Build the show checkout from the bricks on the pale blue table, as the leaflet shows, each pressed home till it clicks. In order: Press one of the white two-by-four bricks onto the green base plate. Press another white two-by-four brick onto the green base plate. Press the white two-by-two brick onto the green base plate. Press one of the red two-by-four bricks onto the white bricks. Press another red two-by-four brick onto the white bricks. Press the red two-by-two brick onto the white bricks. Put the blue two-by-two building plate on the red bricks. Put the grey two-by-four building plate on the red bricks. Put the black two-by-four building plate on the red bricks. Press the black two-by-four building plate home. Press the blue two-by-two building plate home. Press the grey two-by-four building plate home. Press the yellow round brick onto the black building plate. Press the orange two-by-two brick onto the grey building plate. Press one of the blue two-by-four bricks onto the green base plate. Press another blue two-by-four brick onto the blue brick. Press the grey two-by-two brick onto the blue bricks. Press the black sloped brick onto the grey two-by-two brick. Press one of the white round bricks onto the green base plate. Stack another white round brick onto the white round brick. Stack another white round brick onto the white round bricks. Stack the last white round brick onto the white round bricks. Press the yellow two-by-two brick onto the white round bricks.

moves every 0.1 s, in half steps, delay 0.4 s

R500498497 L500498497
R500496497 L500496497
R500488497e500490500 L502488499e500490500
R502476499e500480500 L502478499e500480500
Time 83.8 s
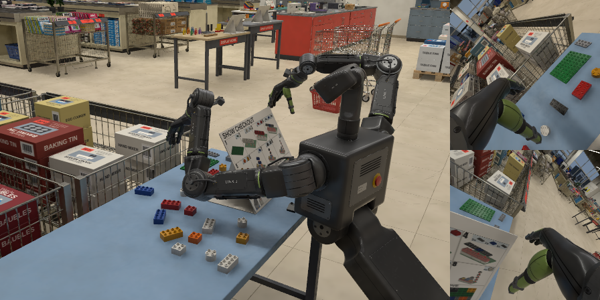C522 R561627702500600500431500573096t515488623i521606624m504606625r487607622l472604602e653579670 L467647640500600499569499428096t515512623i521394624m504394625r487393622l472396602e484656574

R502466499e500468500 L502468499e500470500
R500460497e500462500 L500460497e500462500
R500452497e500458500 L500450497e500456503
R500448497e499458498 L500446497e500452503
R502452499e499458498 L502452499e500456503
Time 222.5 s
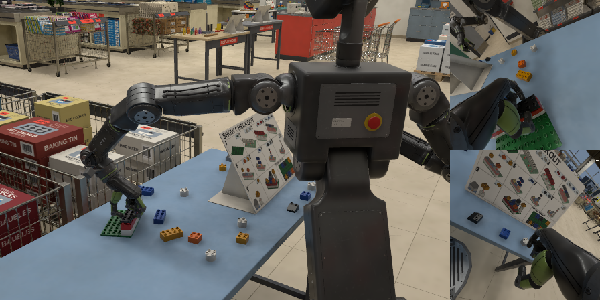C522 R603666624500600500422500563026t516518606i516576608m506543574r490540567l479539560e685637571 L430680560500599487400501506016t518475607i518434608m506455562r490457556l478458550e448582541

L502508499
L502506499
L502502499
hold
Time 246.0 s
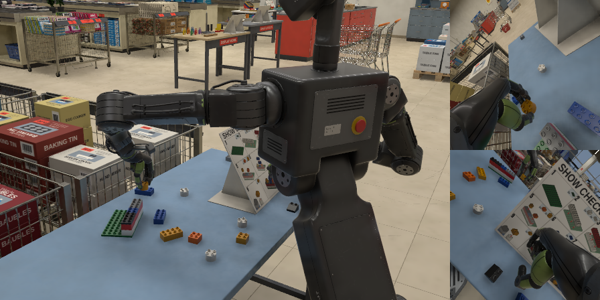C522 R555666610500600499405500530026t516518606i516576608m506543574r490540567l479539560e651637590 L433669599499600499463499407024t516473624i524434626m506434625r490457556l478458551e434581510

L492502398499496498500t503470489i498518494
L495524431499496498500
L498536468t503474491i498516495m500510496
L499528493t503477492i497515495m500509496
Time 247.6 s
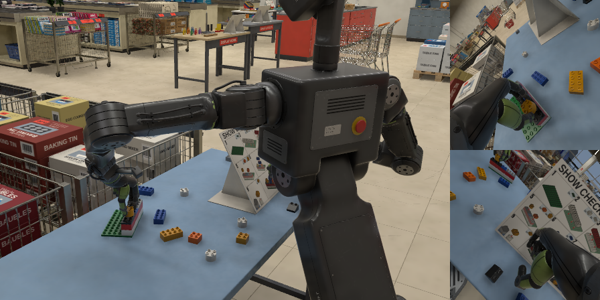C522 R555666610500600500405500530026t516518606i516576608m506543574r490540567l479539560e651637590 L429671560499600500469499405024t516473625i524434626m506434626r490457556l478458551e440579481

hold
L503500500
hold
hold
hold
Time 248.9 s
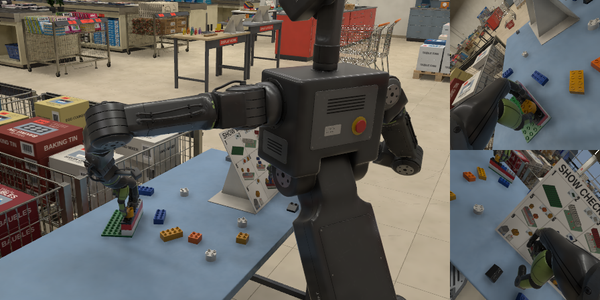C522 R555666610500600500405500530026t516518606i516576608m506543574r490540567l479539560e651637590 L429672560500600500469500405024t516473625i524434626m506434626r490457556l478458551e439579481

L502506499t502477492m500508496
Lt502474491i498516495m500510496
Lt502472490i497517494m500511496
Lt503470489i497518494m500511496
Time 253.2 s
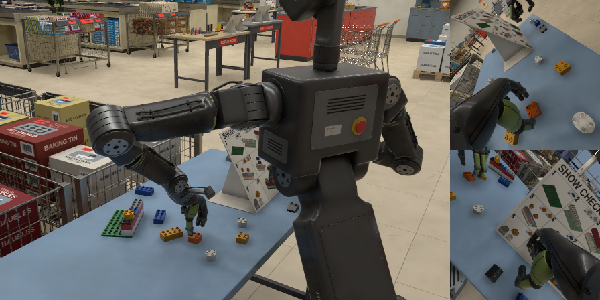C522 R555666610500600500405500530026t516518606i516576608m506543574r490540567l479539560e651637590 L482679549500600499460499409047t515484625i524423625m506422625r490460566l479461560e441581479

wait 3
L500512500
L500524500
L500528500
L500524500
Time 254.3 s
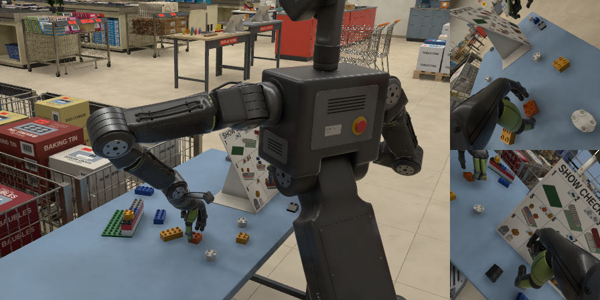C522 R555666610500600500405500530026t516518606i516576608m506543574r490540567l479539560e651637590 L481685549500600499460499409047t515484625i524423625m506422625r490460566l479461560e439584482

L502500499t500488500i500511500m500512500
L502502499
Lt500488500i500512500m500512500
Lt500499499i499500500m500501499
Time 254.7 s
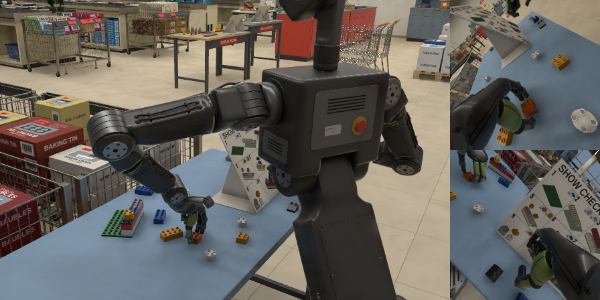C522 R555666610500600500405500530026t516518606i516576608m506543574r490540567l479539560e651637590 L481686549499600500460500409047t515484625i524423625m506422625r490460566l479461560e440585482

Lt501488496i499504498m499505497r500500498l500500499
L500494500t502476492i499509497m499510495r500500497l501500497
L500472500t503471490i499513496m499513495
L495450504498500501500t502473491r500500497l501499497
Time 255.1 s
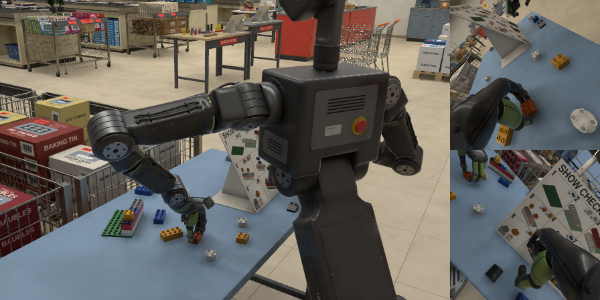C522 R555666610500600500405500530026t516518606i516576608m506543574r490540567l479539560e651637590 L481686549500600500460500409029t515476625i523432626m507432625r490460566l479461560e440585482

L472452522498496501500t502473491i498514496m500514495r500500497
L445464540500492500500l500500498
L426470552500488500500r500500497l500500498
L414468562500484500500
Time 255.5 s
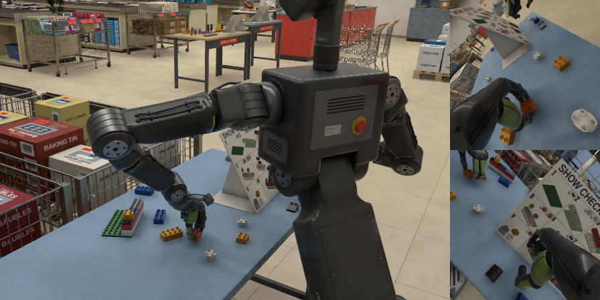C522 R555666610500600500405500530026t516518606i516576608m506543574r490540567l479539560e651637590 L480681549499600500460499408026t515473624i524432625m506432625r490460563l479461557e440582480

L409468565500482500500r500499497l500499498
L407466567500482500500
L409468565500482500500
L409468565500480500500r500499498l500499498
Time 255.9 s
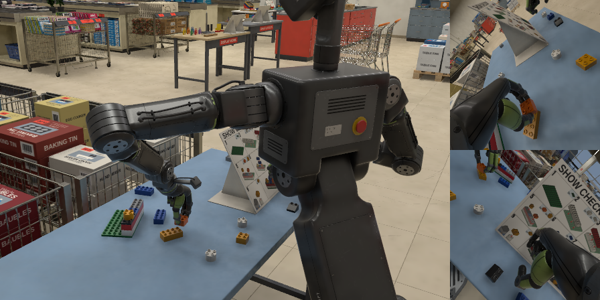C522 R555666610500600500405500530026t516518606i516576608m506543574r490540567l479539560e651637590 L465674560499600500468499405026t515473624i523432625m507433625r490460559l479460554e440580480

L412474563500482500500
L417484559500484500500
L436504545500486500500r499498499
L466526524500488503500e492508539
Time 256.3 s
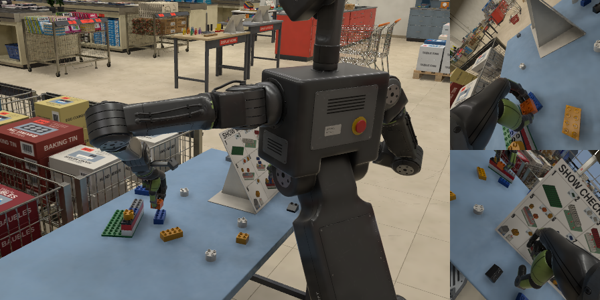C522 R555666610500600500405500530026t516518606i516576608m506543574r490540567l479539560e651637590 L445668574499600499481499402026t515473624i523432625m507433625r490459557l478459552e438580486

L488530507500492503500e496504524
hold
hold
hold
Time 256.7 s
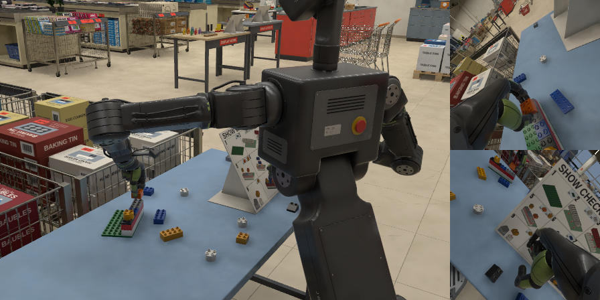C522 R555666610500600499405500530026t516518606i516576608m506543574r490540567l479539560e651637590 L431670584500600499492498400026t515473624i523432625m507433625r490457556l478458551e435581495

L503498500
L503500500502502499500
L504502499503502498500
L504504499503502498500
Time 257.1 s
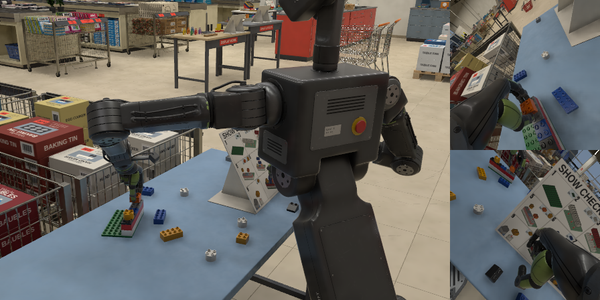C522 R555666610500600500405500530026t516518606i516576608m506543574r490540567l479539560e651637590 L430671584499600499493499400026t515473624i523432625m507433625r490457556l478458551e435581497

L503504500
L503502500
hold
hold
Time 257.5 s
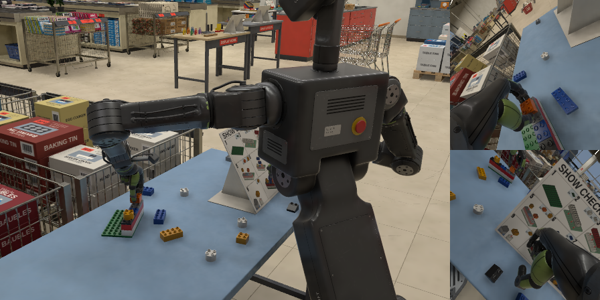C522 R555666610500600499405500530026t516518606i516576608m506543574r490540567l479539560e651637590 L431672584501600500492501400026t515473624i523432625m507433625r490457556l478458551e435582497

hold
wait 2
L503496498
hold
hold
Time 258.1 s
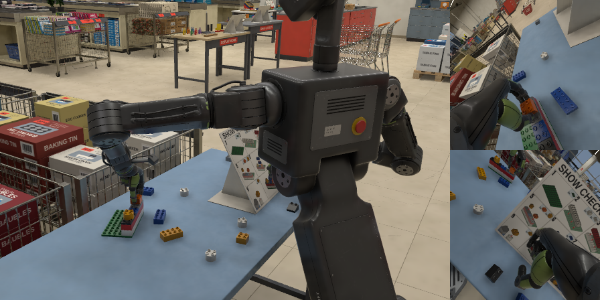C522 R555666610500600499405500530026t516518606i516576608m506543574r490540567l479539560e651637590 L431672584501600501491501400026t515473624i523432625m507433625r490457556l478458551e435582497

hold
L502498499502500499500
L502502499
L502504499
L503504500
L502504499
L502504499
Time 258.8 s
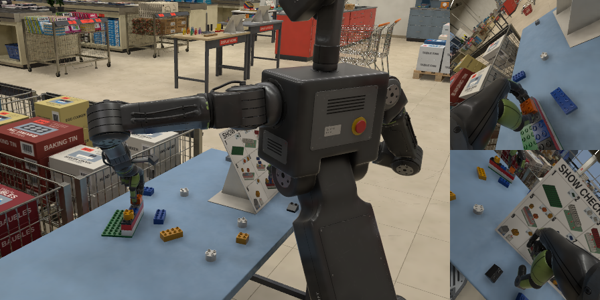C522 R555666610500600499405500530026t516518606i516576608m506543574r490540567l479539560e651637590 L431673584502600501492501400026t515473624i523432625m507433625r490457556l478458551e435583497

hold
L502504499
hold
hold
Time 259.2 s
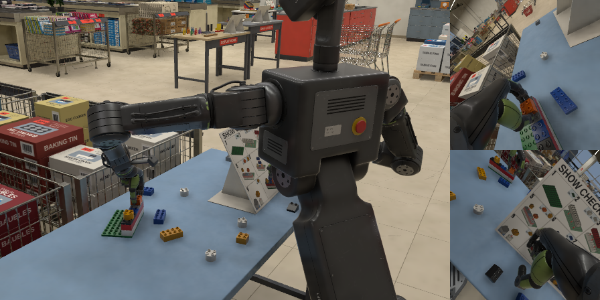C522 R555666610500600500405500530026t516518606i516576608m506543574r490540567l479539560e651637590 L431673584502600501491502400026t515473624i523433625m507433625r490457556l478458551e435583497

L502512496
L502518493
L502520493
L502520493
L502522493
L502520493
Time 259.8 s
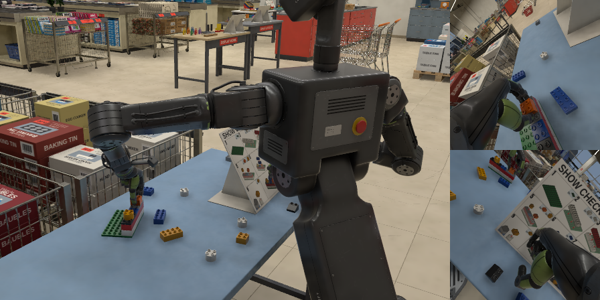C522 R556666610500600500405500530026t516518606i516576608m506543574r490540567l479539560e651637590 L431674584501600502492502400026t515473624i523433625m507433625r490457556l478458551e435583497

L501510494
L502500496
L502500496
hold
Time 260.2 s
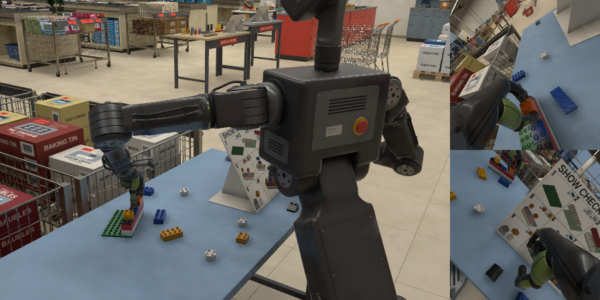C522 R556666610500600500405500530026t516518606i516576608m506543574r490540567l479539560e651637590 L431674584501600502492502400026t515473624i523433625m507433625r490457556l478458551e435584497

hold
L503498498t502479493i499510497m499510496
L502494499t501493498i500503499m500504499
L502492499t500501500i500499500m500499500
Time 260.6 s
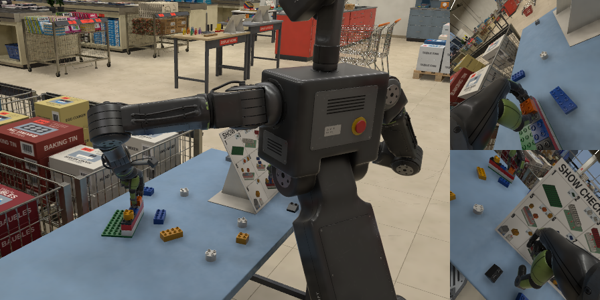C522 R555666610500600499405500530026t516518606i516576608m506543574r490540567l479539560e651637590 L431674584502600501491502400026t515473624i523433625m507433625r490457556l478458551e435583497

L504490499t500503500i500497500m500497500
L522486498t500504500i500495500m500495500
L539484495t500517500i500482500m500483500r500502504l500501504
L554500491500496503500t500524500i500476500m500476500r500501504l500501503
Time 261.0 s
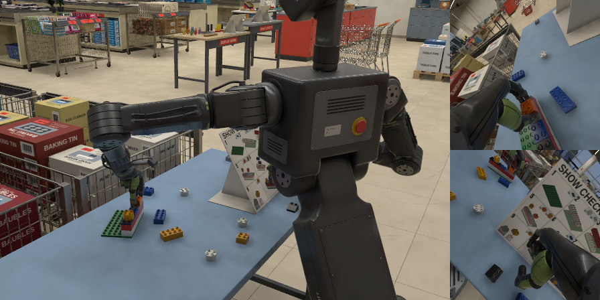C522 R555666610500600499405500530026t516518606i516576608m506543574r490540567l479539560e651637590 L431673583502600501491501400030t515476624i523431625m507432625r490457556l478458551e435583497

L567518489497494502500t500519500i500482500m500481500r500502507l501502506
L572526492498494501500m500491500r500501504l501500503
L558530493498494501500r500500503l500500503
L541532494r500500502l500500502
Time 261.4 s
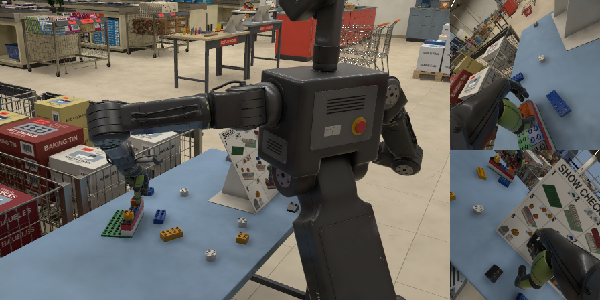C522 R555666610500600500405500530026t516518606i516576608m506543574r490540567l479539560e651637590 L438672583501600501493501400061t515491625i523414625m507415625r490458559l478459554e436582495

L520520497501496502500r500500502
L509506498501498502500r500500502
L503498500r500500502l501500501
hold
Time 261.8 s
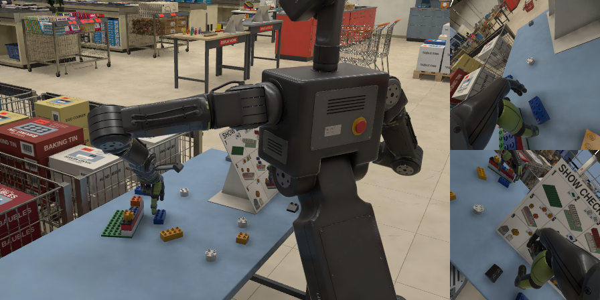C522 R555666610500600499405500530026t516518606i516576608m506543574r490540567l479539560e651637590 L450680581500600500496500400079t515500624i523406625m507406625r490459564l478460558e436586496

Lr500501501
hold
L502498499
L500500497
hold
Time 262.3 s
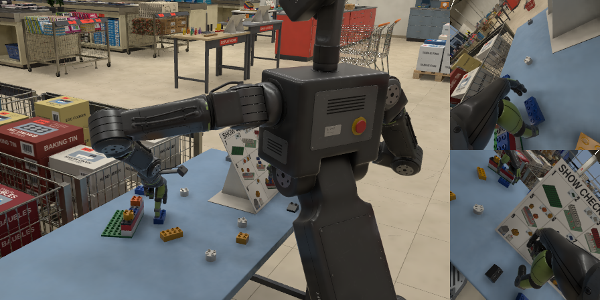C522 R555666610500600499405500530026t516518606i516576608m506543574r490540567l479539560e651637590 L450680581499600500497500400079t515500624i523406625m507406625r490460566l479460559e436587496

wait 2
L503508500
L501518502497500500500
L500524500
L500522500
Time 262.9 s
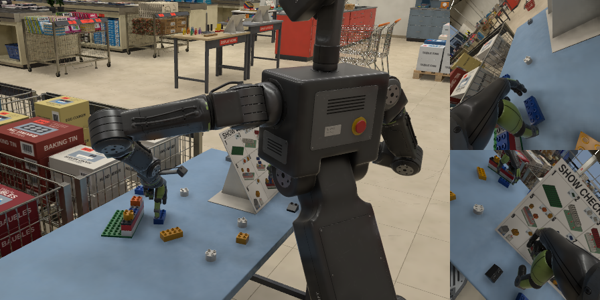C522 R555666610500600499405500530026t516518606i516576608m506543574r490540567l479539560e651637590 L450680581499600500497500400079t515500624i523406625m507406625r490460566l479460559e436587496

L502512499
L502502499
hold
hold
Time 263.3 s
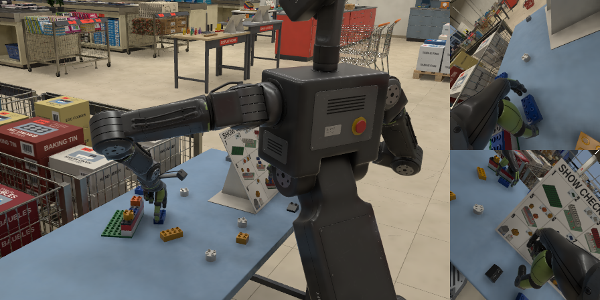C522 R555666610500600499405500530026t516518606i516576608m506543574r490540567l479539560e651637590 L450686581500600498497498400079t515500624i523406625m507406625r490460566l479460559e436589499

L503500500t500487500i500513500m500512500
hold
Lt500488500i500512500m500512500
L502498499t500501500i500501500m499500500
Lt501487499i500506500m500505499r500500498l500500499
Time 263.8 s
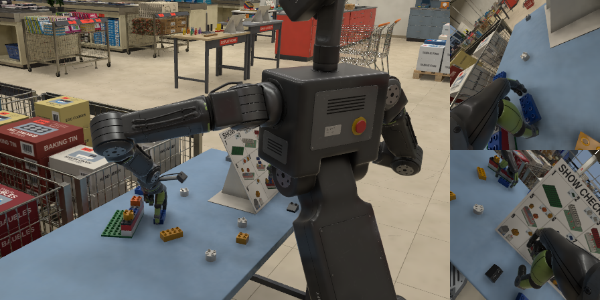C522 R555666610500600499405500530026t516518606i516576608m506543574r490540567l479539560e651637590 L450686581500600499497499400066t515494624i523414625m507413625r490460566l479460559e436590499

L502494499t502472496i499512499m500511497r500500497l500500497
L502472499t503462492i499518498m500517496
L502444499r500500497l501500498
L496418498t503463492i498521497m499519496r500500497l501499498
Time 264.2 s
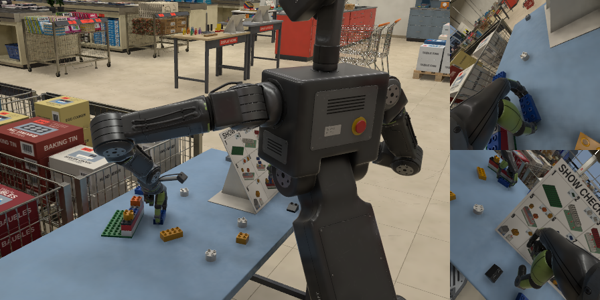C522 R555666610500600499405500530026t516518606i516576608m506543574r490540567l479539560e651637590 L450686581500600499497499400061t515492624i524417625m506416625r490460566l479460559e436590499

L485404494501502502500l501499498
L454416483r500500497l500500498
L422442472500502500500t503462491l500500498
L399470464499502498500r500499497l500500498
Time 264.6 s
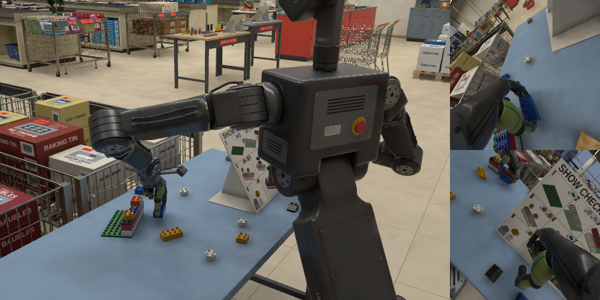C522 R555666610500600499405500530026t516518606i516576608m506543574r490540567l479539560e651637590 L450676581500600499497499400058t515490624i524417625m507417625r490460562l479460556e436585495

L393490464502504499500
L396514464r500499498l500499498
L406534467500502500500
L437558478500504500500
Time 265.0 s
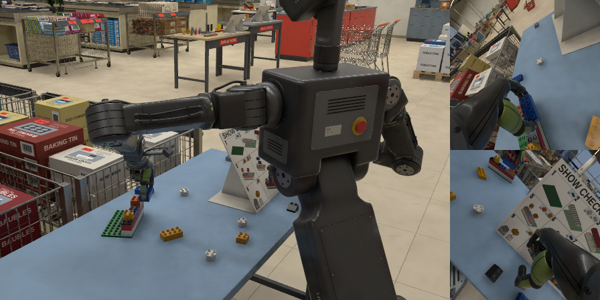C522 R555666610500600500405500530026t516518606i516576608m506543574r490540567l479539560e651637590 L435663576499600499496499400058t515490624i523418625m506417625r490460559l479460553e438579485

L470574490t502462491r500499499
L492570496
L502550499
L504526499500500503500r500498499
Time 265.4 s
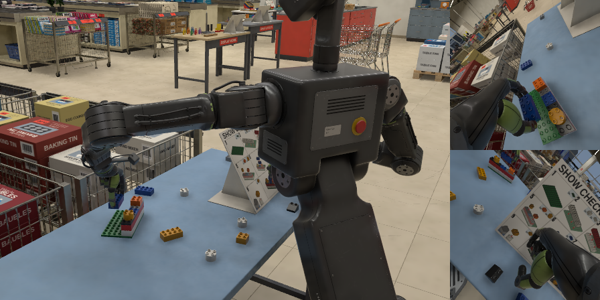C522 R555666610500600500405500530026t516518606i516576608m506543574r490540567l479539560e651637590 L415670569500600500494500400058t515490624i523418625m506417625r490459557l478459551e437581487

hold
hold
L502496499
hold
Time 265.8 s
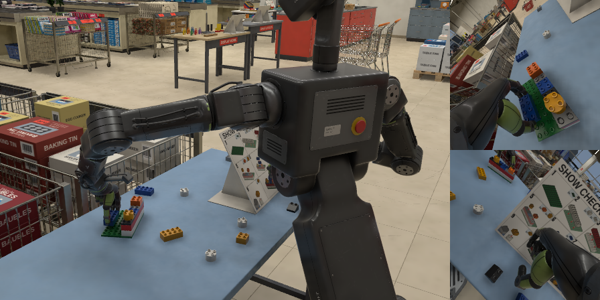C522 R555666610500600499405500530026t516518606i516576608m506543574r490540567l479539560e651637590 L414682569500600500493500400058t514490624i523418625m506417625r490457556l478459551e437586492

hold
hold
L501494502
hold
L503496500
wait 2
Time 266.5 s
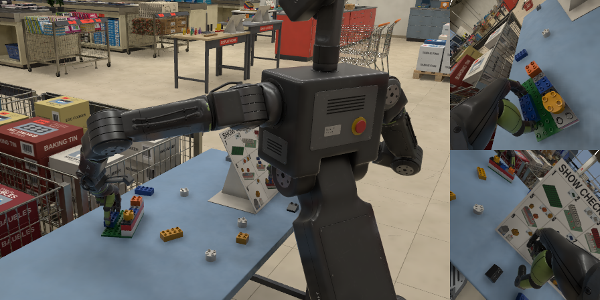C522 R555666610500600499405500530026t516518606i516576608m506543574r490540567l479539560e651637590 L414682569499600500493500400058t514490624i523418625m506417625r490457556l478459551e437586492

L503500500500500497500e497498510
L501502502
L501502502499500498500
L503504500
hold
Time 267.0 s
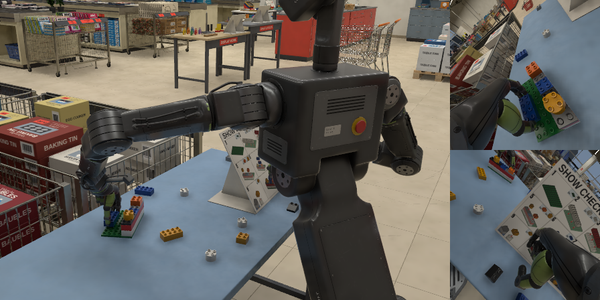C522 R555666610500600500405500530026t516518606i516576608m506543574r490540567l479539560e651637590 L414682569500600500493500400058t514490624i523418625m506417625r490457556l478459551e436586493

hold
hold
L503498498500498500500
hold
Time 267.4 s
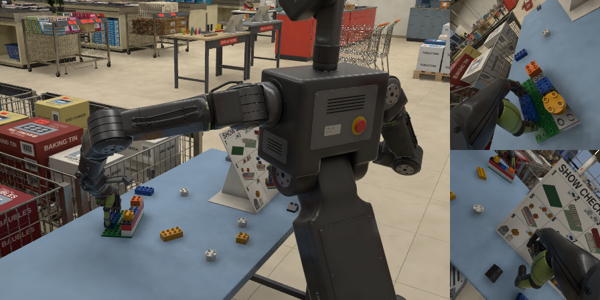C522 R555666610500600499405500530026t516518606i516576608m506543574r490540567l479539560e651637590 L414683569501600499493499400058t514490624i523418625m506417625r490457556l478459551e436586494

L503500498
L502500499
L502502499
L502504499
L503508498
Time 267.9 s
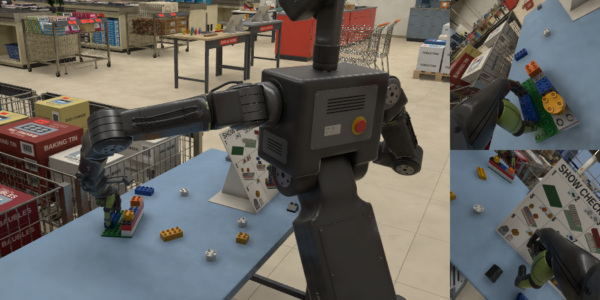C522 R555666610500600499405500530026t516518606i516576608m506543574r490540567l479539560e651637590 L414683569501600499494499400058t514490624i523418625m506417625r490457556l478459551e436586494

L502516496
L504524495496500501500
L502530493
L504526492500500500500
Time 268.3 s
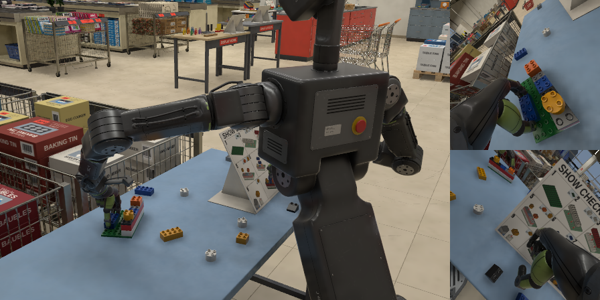C522 R556666610500600500405500530026t516518606i516576608m506543574r490540567l479539560e651637590 L414684569501600499494499400058t514490624i523418625m506417625r490457556l478459551e436587494

L503522490504500499500
L501512492
L502500496496502498500
L500500497
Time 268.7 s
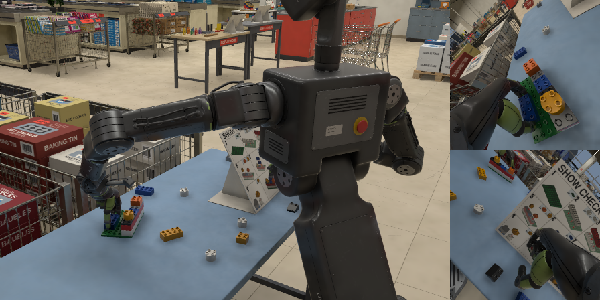C522 R556666610500600500405500530026t516518606i516576608m506543574r490540567l479539560e651637590 L414685569500600500495500400057t514490624i523418625m506418625r490457556l478459551e436588495

L500500497497500500500
hold
hold
L502498499t502471495i499515498m500514497
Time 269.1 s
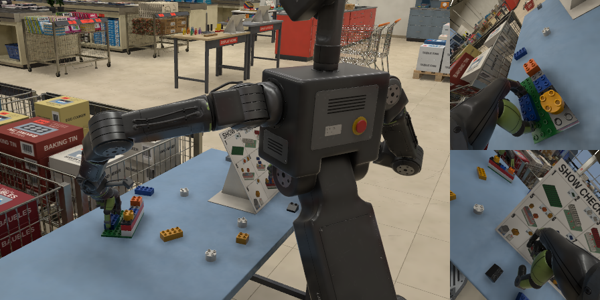C522 R555666610500600499405500530026t516518606i516576608m506543574r490540567l479539560e651637590 L414685569501600500494500400058t514490624i523418625m506418625r490457556l478459551e436588494

L502494499t501490500i500505500m500505500
L502492499t500501500i500499500m500499500
L503486500t500503500i500497500m500497500
L505470504t500504500i500495500m500495500
L507454515t501512499i500487500m500486500r500502504l500500503
